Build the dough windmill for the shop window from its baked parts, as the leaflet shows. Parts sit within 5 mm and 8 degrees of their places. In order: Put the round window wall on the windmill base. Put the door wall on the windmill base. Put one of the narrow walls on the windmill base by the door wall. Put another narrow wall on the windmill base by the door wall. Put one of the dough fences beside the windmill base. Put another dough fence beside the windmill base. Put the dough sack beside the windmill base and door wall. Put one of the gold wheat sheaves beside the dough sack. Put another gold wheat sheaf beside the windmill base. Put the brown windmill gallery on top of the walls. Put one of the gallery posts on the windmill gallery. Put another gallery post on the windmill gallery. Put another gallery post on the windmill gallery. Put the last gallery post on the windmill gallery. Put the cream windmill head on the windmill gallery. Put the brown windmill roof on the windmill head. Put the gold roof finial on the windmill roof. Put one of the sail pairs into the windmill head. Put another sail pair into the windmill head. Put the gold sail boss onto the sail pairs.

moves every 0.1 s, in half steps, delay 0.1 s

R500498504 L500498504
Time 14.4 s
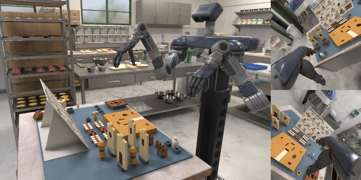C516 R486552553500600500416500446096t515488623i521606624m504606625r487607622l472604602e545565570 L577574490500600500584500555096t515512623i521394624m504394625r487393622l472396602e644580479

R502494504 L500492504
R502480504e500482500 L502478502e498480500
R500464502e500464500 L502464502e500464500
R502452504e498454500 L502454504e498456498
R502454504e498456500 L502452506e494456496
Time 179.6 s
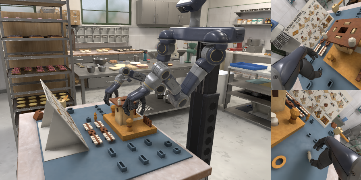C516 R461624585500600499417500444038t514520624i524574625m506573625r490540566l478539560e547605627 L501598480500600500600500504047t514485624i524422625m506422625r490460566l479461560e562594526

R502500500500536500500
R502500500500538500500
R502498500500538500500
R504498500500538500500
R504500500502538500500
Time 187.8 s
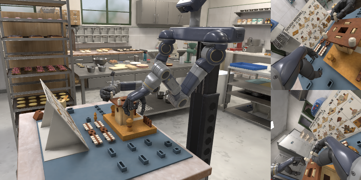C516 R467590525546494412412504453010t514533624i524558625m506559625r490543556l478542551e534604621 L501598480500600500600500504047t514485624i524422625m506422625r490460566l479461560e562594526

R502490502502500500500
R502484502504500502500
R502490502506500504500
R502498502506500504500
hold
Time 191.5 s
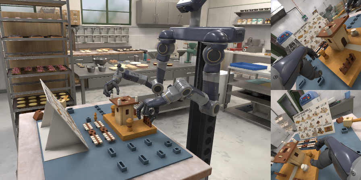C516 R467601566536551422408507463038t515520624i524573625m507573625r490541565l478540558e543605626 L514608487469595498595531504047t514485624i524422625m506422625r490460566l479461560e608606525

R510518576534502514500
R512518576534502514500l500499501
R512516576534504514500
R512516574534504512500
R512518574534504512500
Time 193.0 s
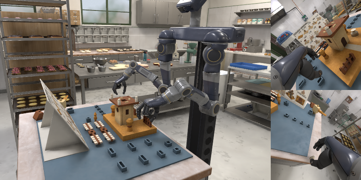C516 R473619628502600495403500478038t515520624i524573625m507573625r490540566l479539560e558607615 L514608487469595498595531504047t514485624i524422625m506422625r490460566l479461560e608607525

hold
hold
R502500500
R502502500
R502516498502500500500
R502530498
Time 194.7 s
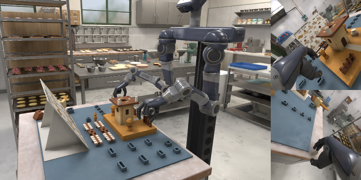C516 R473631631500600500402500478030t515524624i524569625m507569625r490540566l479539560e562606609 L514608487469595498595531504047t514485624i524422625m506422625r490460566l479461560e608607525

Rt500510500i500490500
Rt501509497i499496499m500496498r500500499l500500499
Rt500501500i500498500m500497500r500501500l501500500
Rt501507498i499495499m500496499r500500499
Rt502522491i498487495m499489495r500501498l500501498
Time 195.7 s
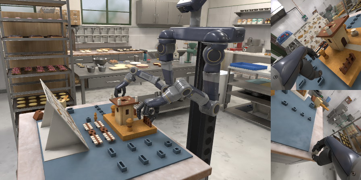C516 R473631631500600500402500478006t515537623i524557625m506559625r490540562l479540556e562606609 L514608487469595498595531504047t514485624i524422625m506422625r490460566l479461560e608607525

R504462494t502519492i497490496r500500497l500500498
R506444480t502518493l500500498
R510434458t501517494i498491497m499490495r500501497l500501498
R514430440t501516494
R518430430500500502500t501517493l500501499
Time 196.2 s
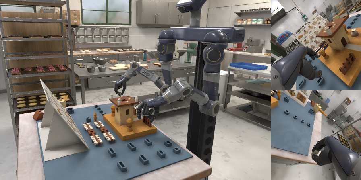C516 R474618624500600500402500478006t515537623i524557625m506558625r490541558l479540552e561606611 L514608487469595498595531504047t514485624i524422625m506422625r490460566l479461560e608607525

R518430430t502519492r499501499l500501499
R516430430
R514432430498498500500e450500560
R516432430i497490496m500489495r500502499e428492572
R518432432498500500500t501518493e404484572
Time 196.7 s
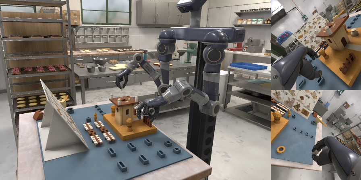C516 R478599605498600500403498478006t515537623i524557625m506558625r490542556l478542551e555607620 L514608487469595498595531504047t514485624i524422625m506422625r490460566l479461560e608606525

R516432428
R514444432
R512458440498500500500e402460523
R512468444498498502500e400438553
R514476446e390412567
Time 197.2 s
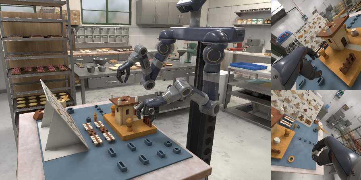C516 R481584586497600500403497477006t515537623i523557625m506558625r490543556l478542551e526599633 L514608487469595498595531504047t514485624i524422625m506422625r490460566l479461560e608606525

R518482436e382398539
R520486416e382394491 L502498502
R523494402498500500500t500517493e402412451
R523504398e428436428
R525508400498500502500e450456416
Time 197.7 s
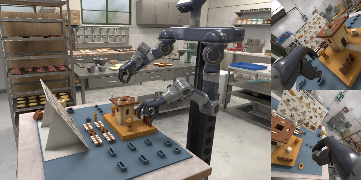C516 R486581565496600500403496477006t515537623i523557625m506558625r490543556l478542551e496573637 L514607487469595498595531504047t514485624i524422625m506422625r490460566l479461560e608607525

R524506404e460458412
R522506410t501519493e462442420
R518508420e468434432
R512518444498500502500e480448458
R508524468e490470480
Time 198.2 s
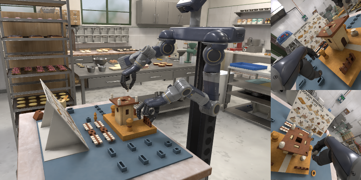C516 R491584540495600500403495477006t515537623i523557625m506558625r490543556l478542551e484558614 L514608487469595498595531504047t514485624i524422625m506422625r490460566l479461560e608607525

R506518490e496488496
Rt501518493
hold
hold
R500500498498500502500t501517494
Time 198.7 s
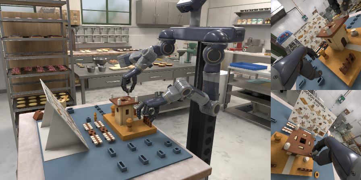C516 R491587538494600499403494477006t515537623i523557625m506558625r490543556l478542551e483554611 L514608487469595498595531504047t514485624i524422625m506422625r490460566l479461560e608606525

R498504496
R500508498498500502500
R502510502
R502510502t500516494i499491497m500490495
R502508502
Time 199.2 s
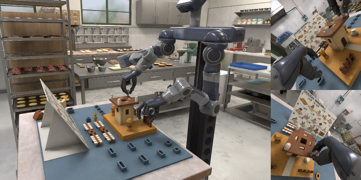C516 R491589537493600498403493477006t515536624i523557625m506558625r490543556l478542551e483555612 L514608487469595498595531504047t514485624i524422625m506422625r490460566l479461560e608606525

R502504502i498492497
hold
hold
Rt500515495m499491495
hold
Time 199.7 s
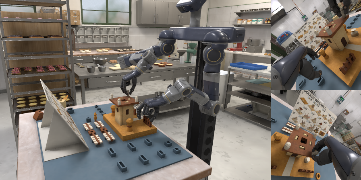C516 R491590537493600498403493477006t514536624i524557625m506558625r490543556l478542551e483555612 L514608487469595498595531504047t514485624i524422625m506422625r490460566l479461560e608606525

R502500502
hold
Rt501516494m501490495
hold
hold
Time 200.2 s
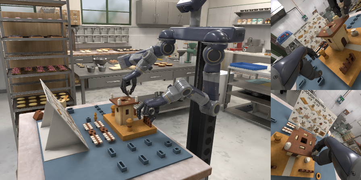C516 R491590537493600498403493477006t514536624i523557625m506558625r490543556l478542551e483555612 L514608487469595498595531504047t514485624i524422625m506422625r490460566l479461560e608606525

hold
R502506502
R502512502
hold
hold
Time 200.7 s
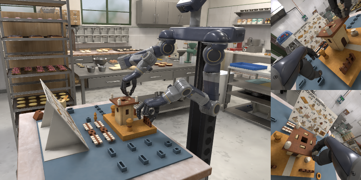C516 R491592537493600498403493477006t514536624i524557625m507559625r490543556l478542551e484556612 L514608487469595498595531504047t514485624i524422625m506422625r490460566l479461560e608606525

hold
Rt501508498i499496499m499495498 L522498484502498494500
Rt500501500i500499500m500499500 L546498466502496486500
Rt500498500i500501500m500502500 L564498452502494480500
R502496502t500497500i500503500m501503500 L576498442502492476500
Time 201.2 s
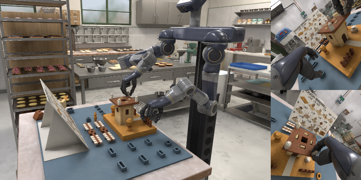C516 R491592537493600498403493477008t514535624i524557625m506559625r490543556l478542551e484556612 L521608482476597499597524506047t515485624i524422625m506422625r490460566l479461560e605606526

R502476502t500497500i500504500m500504500 L580498438502492474500
R502452504500498500500t500492500i500509500m500508500r500499502l500499501e486458496 L576500440502494474500e396486489
R488442514502488500500t501493500i500508500m500506500r500496504l500499503e482436526 L564500452502496478500e414484482
R470450528502478498500i500506500m500504500r500499505l500499503e490454564 L548498464502496482500
R458488540502468496500r500499503l501498506e503486604 L528498482
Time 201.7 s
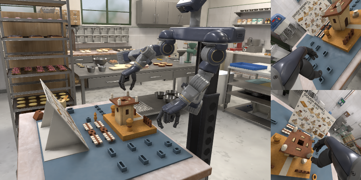C516 R489582539493600498405493471026t514527624i524567625m507568625r490541559l478541553e481548614 L540608467497600500599503513047t515485624i524422625m506422625r490460566l479461560e584604525

R450528546502464496500r500501504l500500503e521526620
R446544548502462496500l500500503e537542616
R444546546502462496500r500500503l500500502e543532606
R446546544502464498500l501499502e544518592
R452542540500466498500r500500502e540510572
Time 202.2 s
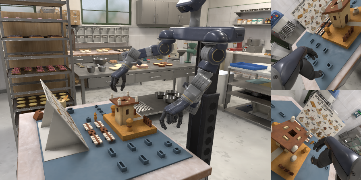C516 R474590551498600499420498440028t515526624i524568625m507568625r490541564l478540558e488552643 L543607465500600500599500513047t515485624i524422625m506422625r490460566l479461560e581603523

R460534532500472498500r500500502
R470526524500480498500r500499501
R486514514500490500500r500499501 L502498500
hold
hold
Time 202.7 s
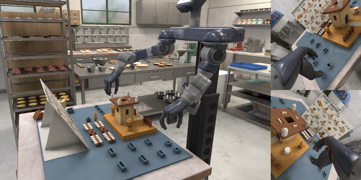C516 R466598558499600499432499426028t515526624i524568625m507568625r490540566l479539559e495554656 L542607465500600500599500513047t515485624i524422625m506422625r490460566l479461560e580603523

hold
R502498500
L502500500
L502502500
hold
L502500500
